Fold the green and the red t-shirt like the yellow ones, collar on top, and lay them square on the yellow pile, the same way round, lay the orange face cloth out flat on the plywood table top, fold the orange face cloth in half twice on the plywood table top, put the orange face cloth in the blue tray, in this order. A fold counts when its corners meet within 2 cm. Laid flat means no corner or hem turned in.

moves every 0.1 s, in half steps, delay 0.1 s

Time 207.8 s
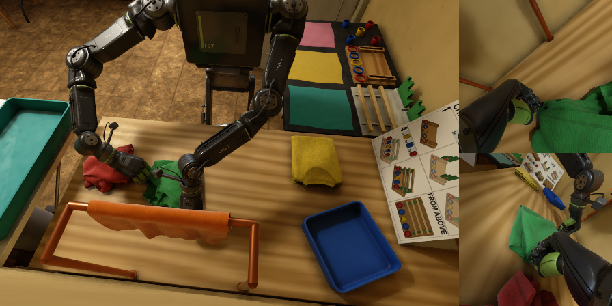C559 R421697346515599496595484473000t515551619i523554625m504551623r487549622l472551609e376630420 L467699306500600508510492599000t513449619i521446624m504447623r488449622l472447609e530632373

R504476505502502504500 L505478506496502499500t505485492
R507470507501502506500 L504464505494504501500
R509466509501502506500 L503460507493504500500
R507464510503502507500 L501460508492504501500l500501500
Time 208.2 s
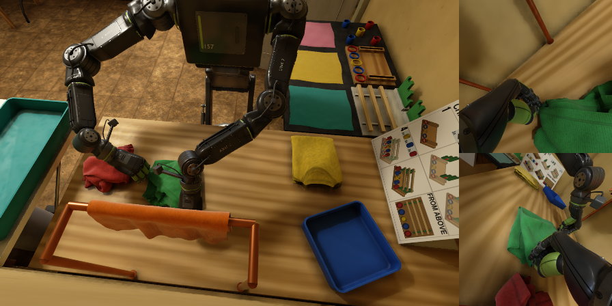C559 R422693347512599496595487472000t515551619i523554625m504551623r487549622l472551609e374626422 L467694307501600505513495599000t514448619i522447624m504447624r488450622l472447609e535631371

R500506500498500499500m501495498 L503508500502498501500
Rr500502500l501501500
Ll500499500
hold
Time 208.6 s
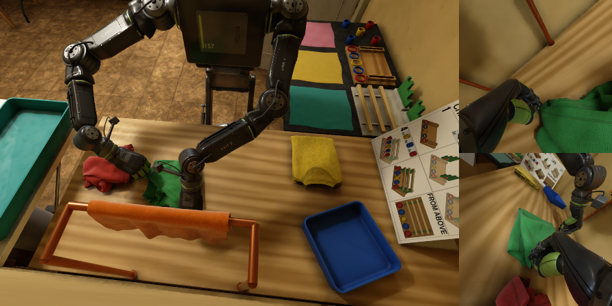C559 R421693347512599496595487472000t515551619i523554625m504551624r487550622l472552609e374627422 L467695307500600505512495599000t514448619i522447624m504447624r488450622l472448609e534631371

hold
R499500502502498504500t503515493m500496498l500501500 Lt501509506i499502501m500502502
R496502499503498507500t502505498i497492496m500501499r500504500l499504500
R495502497503498507500t500485503i498505499m500511501r500507499l500509500 Lt501508504m500500501
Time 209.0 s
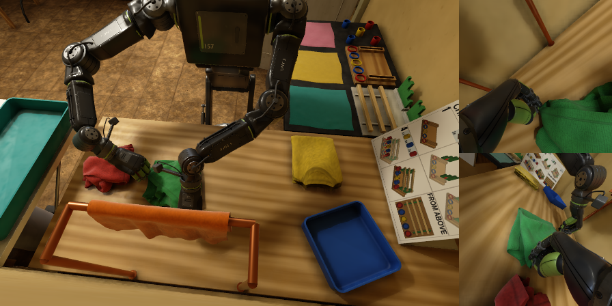C559 R421693346510599497596489473000t515551620i523554625m504551624r487551622l473553609e374627421 L467694307500600505512495599000t514451621i522445626m504448625r488450622l472447609e534631371

R494502498503498507500t500477505i499510501m500510501r500512500l500511500 Lt502494497i498510496m500503498
R497502500i500510501m500513502r500509500l500511500 Lt503482491i498516493m500507496
Rt500487502i499508501r500509501l500507500 Lt504476487i497520491m501509495r500504500l500504500
Ri499504500l500505500
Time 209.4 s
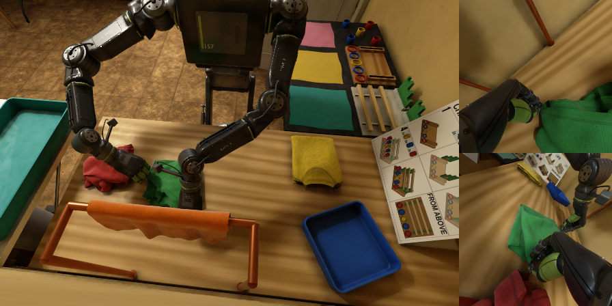C559 R420694346507600498596493474019t515530625i522564626m504563625r487563621l472565609e375627420 L467694307500600505512495599000t514450621i523447626m504449625r488450622l472447609e534631371

Lm501508496r500503500
R502498501 Lt504479489i495515493r500497500l501498500
R502502501
R502506501 Lt504481489i495512494
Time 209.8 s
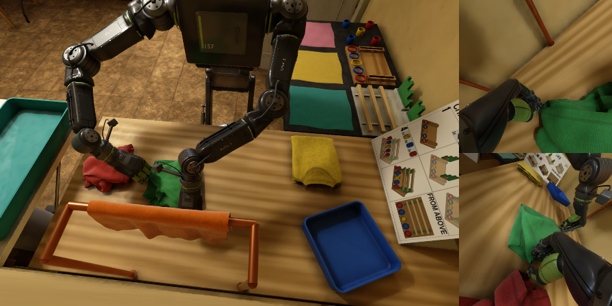C559 R419694346507600498596493474024t515528624i521566626m504566626r487567622l473568609e375627420 L467694307500600505512495599000t515445620i525454624m504449625r487452622l472449610e534631371

R500510500499500502500 Lt503486491i495508496r500503500l500502500
R501510498
Lt503487492i495508496
hold
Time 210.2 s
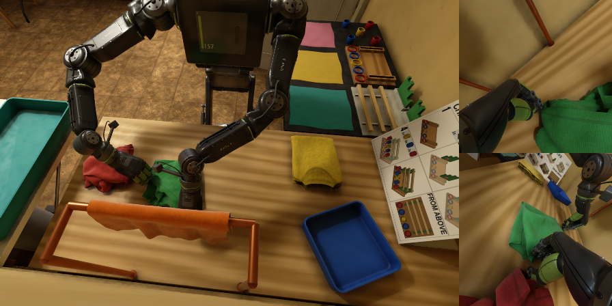C559 R419697345506600498596493474024t515528624i521566626m504566626r487567622l473568609e376628419 L467694307500600505512495599000t515442618i524454623m504451624r487453622l472450610e534631371

Li496510495
hold
hold
R502500501
R502502501 Lr500496500l500497500
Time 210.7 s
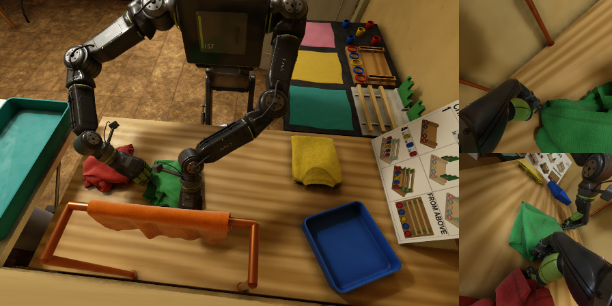C559 R419697345506600498596493474024t515528624i521566626m504566626r487567622l473568609e376628419 L467694307500600505512495599000t514442618i522453624m504451624r487454622l472451610e534631371

R502502501
R502502501 Lr500496500
R503502502
R503502502t500501500i500499500m500499500r500496500l500496500
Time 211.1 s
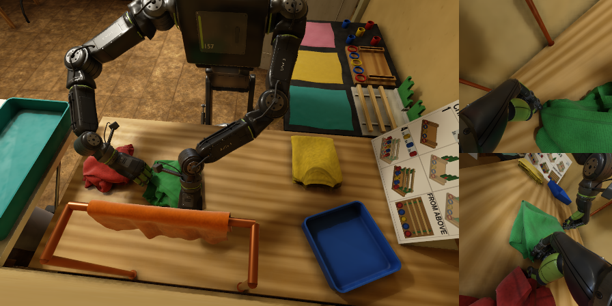C559 R419698345507600498596493473024t515528624i521566625m504566625r487567622l473568609e376629419 L467694307500600505512495599000t514442618i522453624m504451624r487449622l472448610e534631371

Rt500505499i500497499m500498499r500494500l500494500
R500502503t500503500i500496500m500496500r500497500l500497500 Lr500502500
Rt500506499i500497499m500498499r500497500l500497500 Lr500504500l500503500
Rt501512497i500493498m500497499r500498500
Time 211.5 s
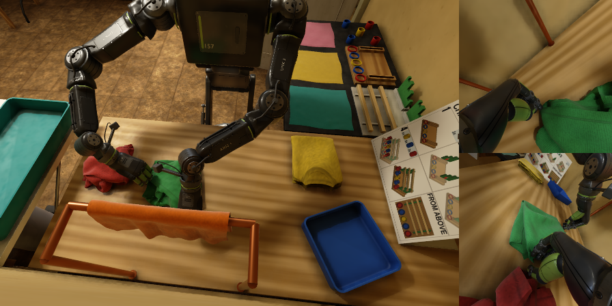C559 R420698345507600498596493474017t515532624i521564625m504563625r487562622l472564609e376629419 L467694307500600505512495599000t514442618i522453624m504451624r487451622l472448610e534631371

R500502503t500501500i500498500m500499500r500496500l500497500
Rt500505499i500496500m500498500
Rt499495502i500503501m500501501r500499500
R500502503t500502500i499500500m500499500r500499500l500499500
R500504503t500503500i500499500l500499500
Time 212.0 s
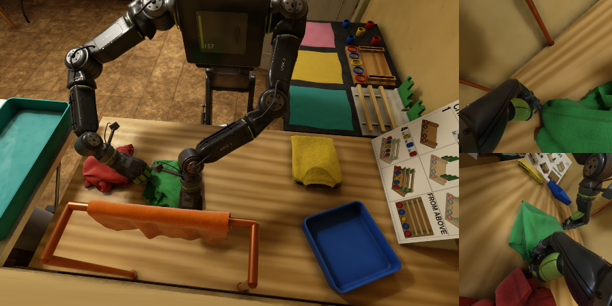C559 R419698345507600498596493473011t515536623i521562625m504562625r487559622l472561609e376629419 L467694307500600505512495599000t514442618i522453624m504451624r487453622l472451610e534631371

Rt500505499i500497500m500498500l500499500
Rt501507498i500496499m500498499r500499500l500499500
R500502503t501508497i500495498m500497499r500498500l500498500
Rt501510497i500493498m500496499
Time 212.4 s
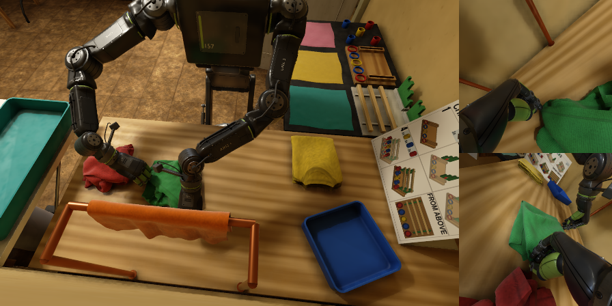C559 R420698345507600498596493474002t516542622i521559624m504559624r487557622l472559609e376629419 L467694307500600505512495599000t514442618i522453624m504451624r487453622l472451610e534631371

Rt501510496i500493498
Rt502517492i499488496m500495498
Rt502518491i499486495m500495498r500499500l500499500
Rt503519491
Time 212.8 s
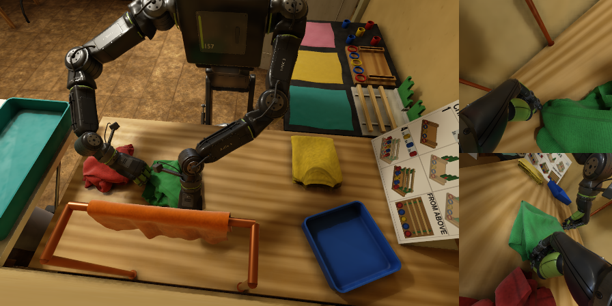C559 R420698345507600498596493473000t515546621i521559624m504554623r487556622l472558609e376629419 L467694307500600505512495599000t514442618i522453624m504451624r487453622l472451610e534631371

R500504503t503518491r500499500l500498500
Rt503518490i499485494m501497499r500498500
R502502504t503518490
hold
Rt503518491
hold
Rm500496499l500499500
Ri499484495
R504496505 L502494504500502500500
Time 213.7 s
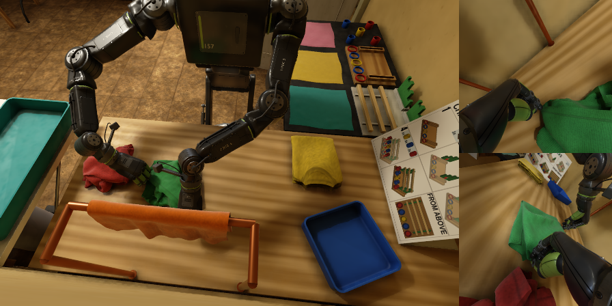C559 R419698345507600498596493473000t515548621i521559625m505554623r487554622l472555609e376629419 L467694307500600505512495599000t514442618i522453624m504451624r487453622l472451610e534631371

R505490506i499484494r500499500 L502490504
R504480508500502503500t503515492i498487495m500496499r500498500l500499500 L502486504497502500500
R506470509500504503500 L501482506494502501500
R509468509500504503500 L500480507494502501500
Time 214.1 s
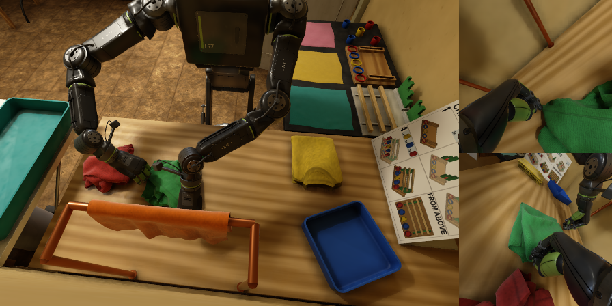C559 R420695346505600498596494472000t514553619i521556625m504552623r487552622l472555609e375627420 L467692307500600503514497599000t514442618i522453624m504451624r487453622l472451610e536631371

R510470507t504515492i499485493m500496498l501499500 L501480506496502499500
R505476506502502501500i500484493 L502486504497502500500r500496500l500496500
R500504500500500500500t501491505i501496500m500499502r500495500l500495500 L502502501502500501500
Rt501491506
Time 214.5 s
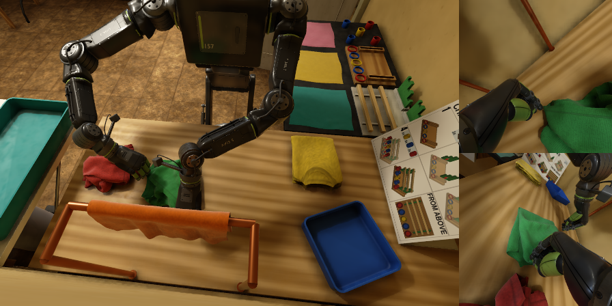C559 R421691347504600498596495471000t515552619i522556625m504552623r487551622l472553610e374626421 L467690308500600502515498599000t514442618i522453624m504451624r487450622l472448609e537630370

Rt500492505i499496500m500498502 Ll500499500
Rt500496503i499493499m500496500
Rt500497502i499494499m500499500r500504500l501501500
Rt501498500i499496498m500500499l500505500 Lt504489494m501505498r500499500
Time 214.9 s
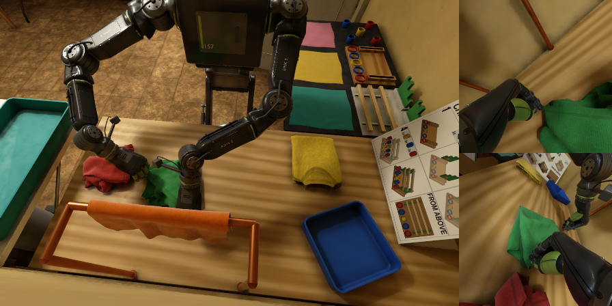C559 R421692347505600498596495471000t514549623i522555627m504549626r487547622l472549609e374626421 L467691308500600502514498599000t514442618i522453624m504451624r487449622l472447610e537630371

Rt501491501i500504500m500507501r500507500l499509501 Lt503502499i499502498m500497499r500494500l499494500
Rt501484501i500509499m500511500r500517501l498514501 Lt502520505i500487502m500490501r500487500l500491500
Rt501479502i500512500m500514500r500518500l500516500 Lt502527506i500478502m500478503r500483501l501487500
Rt500481501i499511499l501510499 Lt501533508i500479503m499482503r500488500l500488500
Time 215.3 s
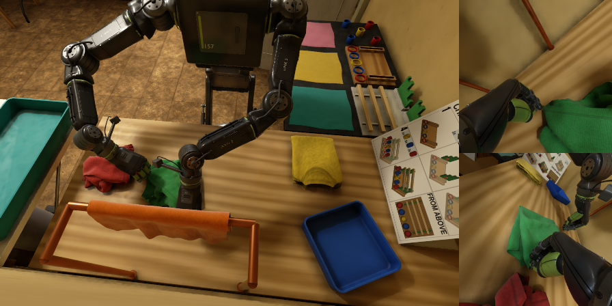C559 R421692347505600498596495471010t516536624i522563626m504560626r487563623l471563610e374626421 L467691308500600502514498599000t514443616i522451622m504447623r487438622l472438610e537630371

Ri499506499m500510499r500507499l501506499 Li500481503m500484502r500493500l501492500
Rm500506500l501505499 Lt502530508m501492500l500494500
Lt501510501i499495500
hold
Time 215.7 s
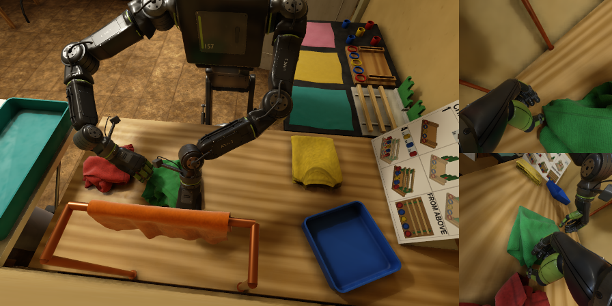C559 R421692347505600498596495471030t515524624i521569625m504569625r487570622l472571609e374626421 L467691308500600502514498599027t515474624i521432625m504431625r487431622l473429610e537630371

hold
hold
hold
R504490501500498503500t500498500i500502500m500502500r500502500l500501500 L498492503497506500500t500502500i500498500m500498500r500498500l500498500
R510484500t500496500i500505500m500505500r500504500l500504500 L493486503497514500500t500505500i500495500m500495500r500495500l500495500
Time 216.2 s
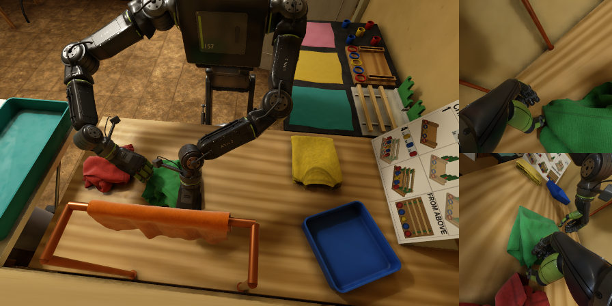C559 R421692347504600499596496472031t515524624i521569625m504569625r487570622l473572609e374626421 L466690308500600502516498599030t515476624i521431625m504431625r487430622l473428610e537630370

R516478499501496506500 L488482503497522500500
R521478498501494508500t500497500r500503500l500504500 L482480504497530500500i500496500r500496500
R527482497501492506500t500498500 L480484503497532500500
R530490497500492503500l500501500 L482492504499532502500
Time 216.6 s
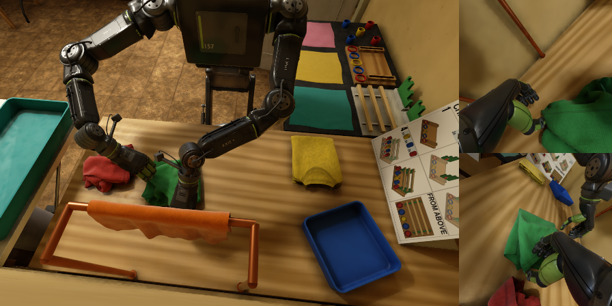C559 R425688346500600500597500476039t515520624i521574625m504574625r487575622l473577609e375625418 L462687308500600500536500593039t515480624i521426625m504426625r487425622l472424610e538629370

R531496495500490500500 L481500506500532503500
R533502494500490500500 L482506504500530500500
R526512494500492500500 L487518505500524500500
R517522497 L492530504500516500500
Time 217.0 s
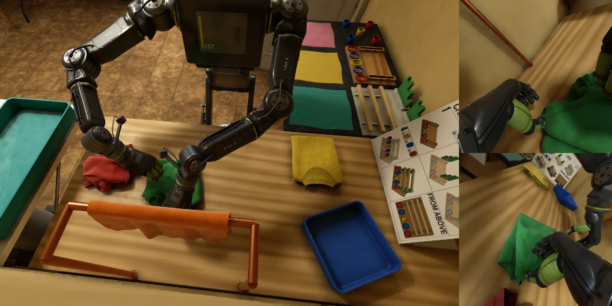C559 R431689344500600500598500483040t515520624i521574625m504574625r487575622l473577609e378627413 L458689309500600500555500583039t515480624i521425625m504426625r487425622l472424610e536630370

R507526500500498500500 L498534503
R505522503 L499526504
R502510504 L502514504
hold
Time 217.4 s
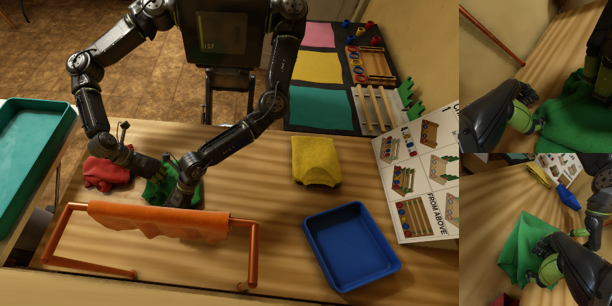C559 R432694344500600500599500484040t515520624i521574625m504574625r487575622l473577609e380629413 L457695309500600500558500582039t515480624i521425625m504426625r487425622l472424610e534633372

R502498501
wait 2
Lt500501500
R502502501 L503500502
R502504501 L503502502
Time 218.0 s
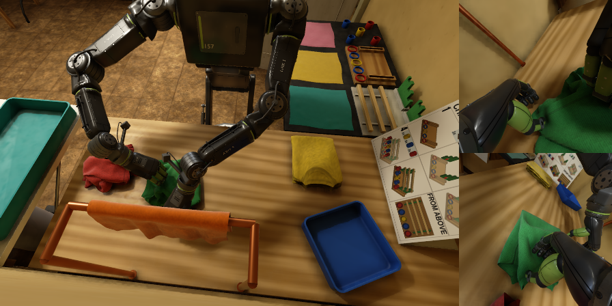C559 R432695344500600500599500484040t515520624i521574625m504574625r487575622l473577609e380629412 L457696309500600500558500582040t515481624i521425625m504426625r487425622l472424610e534633372

R503504502 L502504501
R503502502 L500504503
R502502504 L502504504
R500502503 L502502504
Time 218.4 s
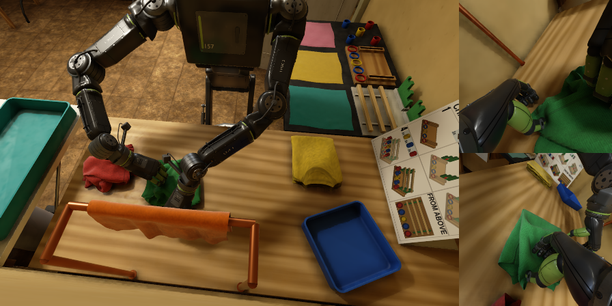C559 R432696344500600500599500484040t515520624i521574625m504574625r487575622l473577609e380630412 L457697309500600500558500582040t515481624i521425625m504426625r487425622l472424610e533633372

R502504501 L503502502
R502504501 L503504502t500500501
R502504501t500501500m500499500r500499500l500498500 Lt500499501r500502500
Rt500504500i500499500r500494500l500494500 Lt500497500i500501500r500506500l500505500
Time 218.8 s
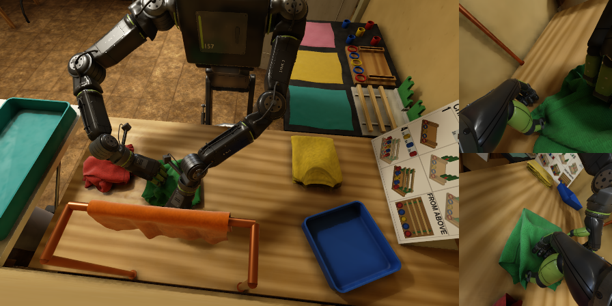C559 R432697344500600500599500484039t515520624i521574625m504574625r487575622l472577609e380630412 L457698309500600500558500582040t515481625i521425625m504426625r487425622l472424610e533634373

Rt501511498i500495499m501497499 L502502501t500489498i500505500m500503500
R502502501t501517496i500492499m501495499 Lt500495499i500501500m500500501
Ri500492499r500497500l500497500 Lt500489498i500504500m500502500
R500502503t500507499m500496500r500497500l500497500 L503502502t500499500i500501500r500502500l500502500
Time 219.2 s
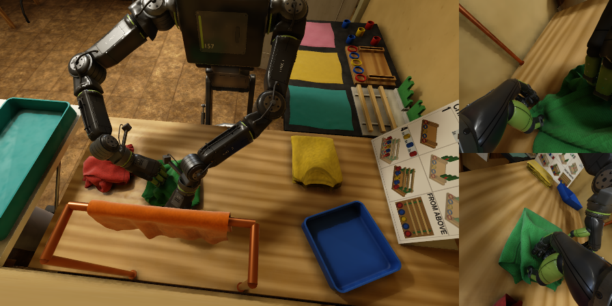C559 R432697344500600500599500484020t516534621i521568624m504570624r487569622l472571609e381630412 L457698309500600500558500582032t515475624i521428625m504427625r487431622l472428610e532634373

R500502503t500499501i500498500r500497500l500497500 Lt500504501i500501500m500501500r500497500l500498500
Rt499496502r500497500l500497500 L503502502t499507501i500499500
R499504502t500496501r500497500l500497500 Lt499508501
Rt500496501i500500501r500497500l500497500 Lt499507501
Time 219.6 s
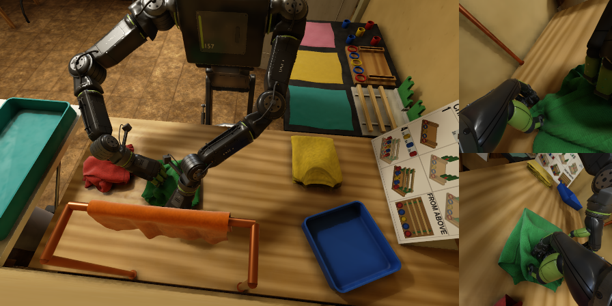C559 R432697344500600500599500484020t515533623i521567624m504568625r487565622l472567609e381631412 L457698309500600500558500582032t515476624i521429625m504428625r487428622l472427610e532634373

Rt500496501 L503504502t500504501m500501500r500502500l500501500
Lt500499500i500501500r500506500l500505500
Rt500496501i500501500r500503500l500503500 Lt501490498i500505499m500503499
Rt500496501i500502500m500500501r500505500l500505500 Lt500497500i500501500m500501500
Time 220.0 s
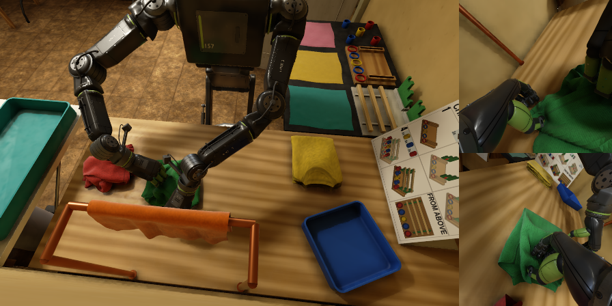C559 R432697344500600500599499484024t515529624i521567625m504568625r487564622l472566609e381631412 L457698309500600500558500582031t515476624i521430625m504429625r487433622l472430610e532634373

Rt500496501r500505500l500506500 Lt501490498i500504499m500503499
Rm500500501 Lt500499500i500500501m500501500r500501500l500502500
Rt499500500m500499500r500499500l500499500 Lt500492499i500504500m500503500r500501500
Rt500504499i500501500r500496500l500495500 Lt499502501i500498501m500499501
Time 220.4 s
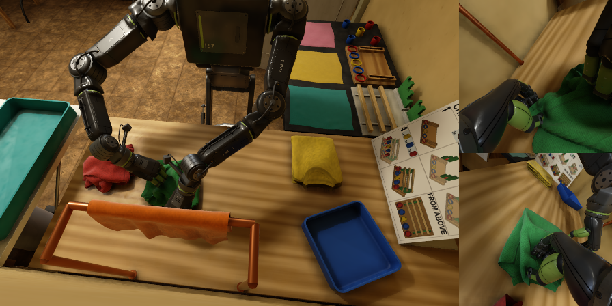C559 R432697344500600500599499484027t515526624i521568625m504569625r487568621l472571609e381631412 L457698309500600500558500582024t516471623i521432625m504432625r487434622l472433610e532634373

R500502503t501510498i500497500m500497499 Lt500491498i500505498m500503499r500502500l500501500
Rt501515496i500494499m500496499 Lt502481494i500510497m500506498r500503500l500502500
R500504503t501515496i500493499m500496499
Rt502520493i500489497m500494498r500498500l500498500 Lt502481492i500510497m500506498l500502500
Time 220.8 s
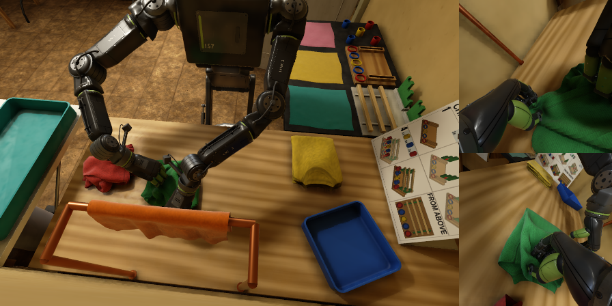C559 R432697344500600500599499484012t516539621i521564624m504566624r487564621l472566609e381631412 L458699309500600500558500582003t517457620i521440623m504437623r487437622l472435610e532634373

Rt502516494i500489497m500494498 L502500501t501488495i500508498m500505499r500502500l500503500
Rt501511496r500498500l500497500 Lt501491497i499507499m500503500r500502500
Rt501507497i500492498m500496499r500498500l500497500 L500500503t500494499i499506499r500502500
Rt500504499i499494499m500497500r500498500 Lt500495499r500503500l501503500
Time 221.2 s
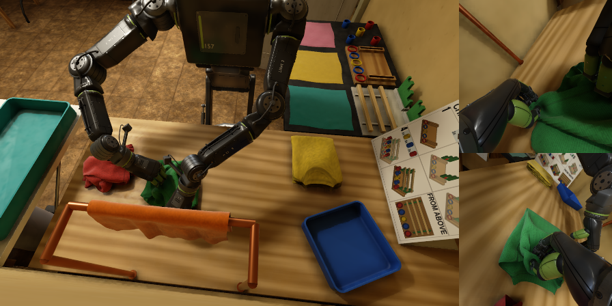C559 R432697344500600500599500483003t516545620i521562624m504563623r487562621l472563609e381631412 L457699309500600500558500582000t517456620i521440624m504440623r487439622l472437610e532634373

R498504503t500502500i499495499r500498500 L503502502t500498500i500504499m500501501r500503500
Rt500500501i500496499m500498500r500498500l501499500 L503504502t500502501i500503500m500500501r500503500l500503500
Rt500498501i500497499m500498500r500498500l501498500 Lt499504502i500502500
Rt500496501i500498500m500499500 Lt499506502i500501500r500502500
Rt500495501i500499500 Lt499506503m500499501l500501500
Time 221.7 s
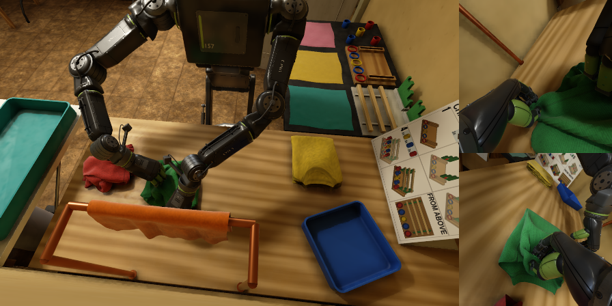C559 R432697344500600500599499483005t516542622i521562624m504562624r487559621l473561609e381631412 L457699309500600500558500582001t516457621i521441624m504440624r487443622l472441610e532634373

Rt500501500i500497500m500498500r500499500 Lt499502501i500502499m500501500
Rt501507498i500494499m500497500 Lt500501501
Rt502516494i500490497m500495499 L505504503t501493498i500507498m500503499
Rt503521490i499486495m500493497r500499500l500499500 Lt502485494i500511497m500505498
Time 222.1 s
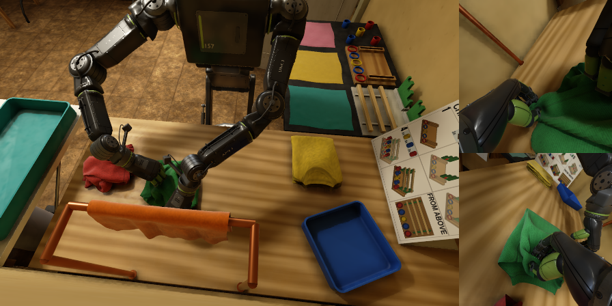C559 R432697344501600500599499484004t516542622i521561625m504561625r487558621l473560609e381631412 L457699309500600500558500582001t516457621i521440624m504441624r487444622l472441610e532634373

Rt503521490i499486495m500492497 Lt502482491i500513495m500506497
Rr500499500 Lt502481491i499515495m500507498r500501500l500501500
Ri500486495r500499500l500499500 Lt502481490r500502500l500502500
Rt503521490i500485495r500498500l500499500
Rm501492497l500498500 Lt502479490i499516494m501506498r500502500l500502500
hold
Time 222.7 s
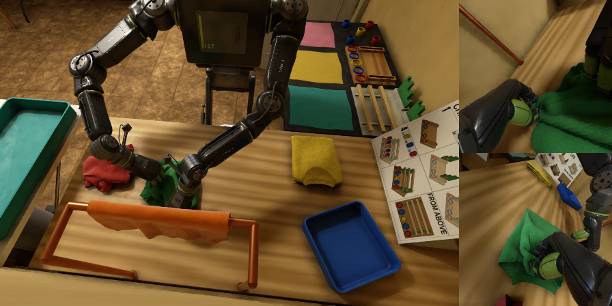C559 R432697344500600500599499483001t516544622i521560625m504560625r487555621l473557609e381631412 L457699309500600500558500582000t516455621i520441625m504444624r487446622l472444610e532634373

Rt503521489i499484494r500499500 Li499517494m501506497
R499504504t503522489m501491497 Lm500507497r500501500l501501500
Lt502479489
R499498504 L503500502t503478489
R503490507500502503500r500499500l500499500 L505490503500502500500i500518493l500501500
R507478507500504503500 L507474505r500501500
R509464509500506500500 L507458505500502500500
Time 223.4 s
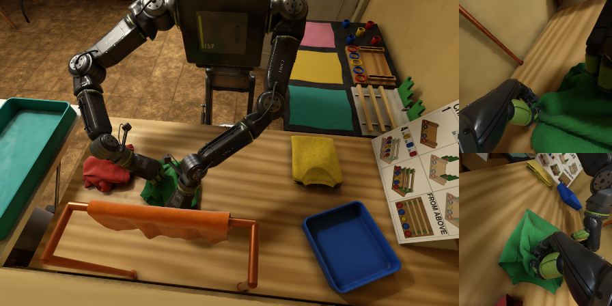C559 R432696345499600500598501482001t516544622i520560625m504559625r487555622l473557609e380630413 L457698309500600500559500581000t516455622i520441625m503446624r487447622l473445610e534634372

R510456510500506500500 L507452505500504500500m501505498e515472486
R511456508500506500500 L505452506
R510462507500504500500i500483494 L505458503500502500500
R508470506500504500500 L503468502502502501500
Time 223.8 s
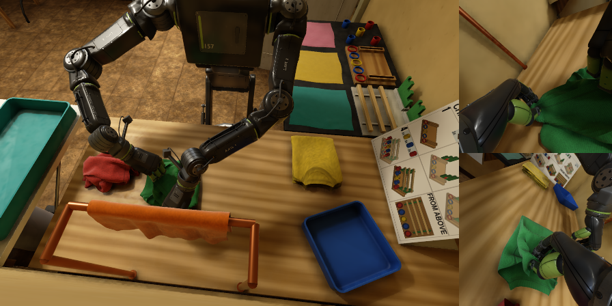C559 R434688346500600500598500478001t516544622i520560625m504558625r487554621l473556609e377626415 L458688310500600500560500580000t516455622i520441625m504447624r487448622l473446610e538629370

R507482505 L503480502
R503490502t503523489 L503490502l500501500
R502496501
hold
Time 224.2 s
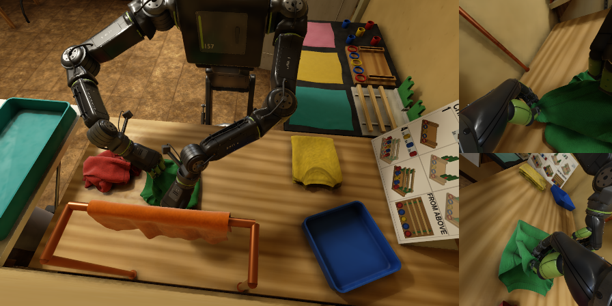C559 R435685347500600500597500477001t516543622i520560625m504558625r487554621l473556609e377625415 L458685310500600500561500579000t516455622i520441625m504447624r487448622l472446610e539628369

Rm500491496r500499500l500499500
Rt503524488
hold
R502500501
R498506499
R495514497500498500500
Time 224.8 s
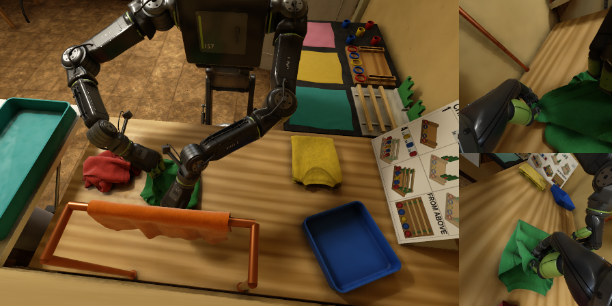C559 R434686346500600500597500477001t516544622i520560625m504558625r487553621l473555609e377626415 L458685310500600500561500579000t516455622i520441625m504447624r487448622l472447610e539628369

R492520494500496500500
R492520494500496500500
R493516495
R497508498500498500500
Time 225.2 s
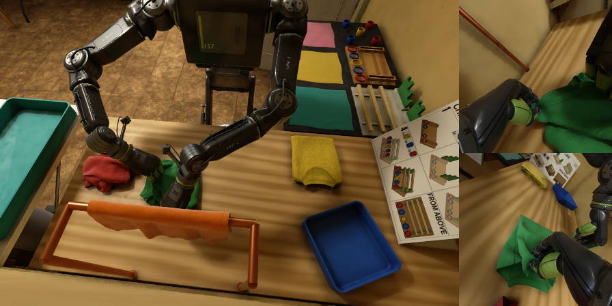C559 R432690345500600500598500479001t516544622i520560625m504558625r487553621l473555609e379628414 L458685310500600500561500579000t516455622i520441626m504447624r487448622l472447610e539628369

hold
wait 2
Rt503522489m501492497
Rt501511494i500491496m500497498r500505501l499505501
Rt500492501i500502499m500506500r500511500l500509501
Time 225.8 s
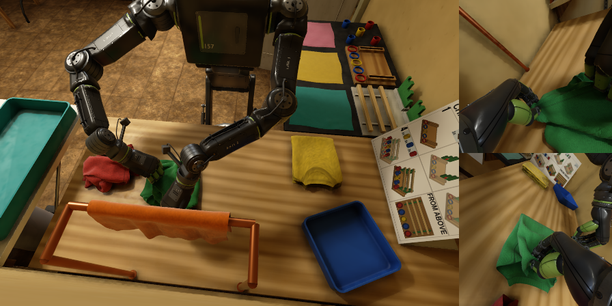C559 R432691344500600500598500480001t516543622i521560625m504559625r487554622l472556609e379628414 L458685310500600500561500579000t516455622i520441626m504447624r487448622l472447610e539628369

Rt499482502i500509500m500510500r500516500l500511500
Rt499480503i500510501m500511501r500511500l501509500
Rr500507500l501507500
Rt500494500m500502500l500506500
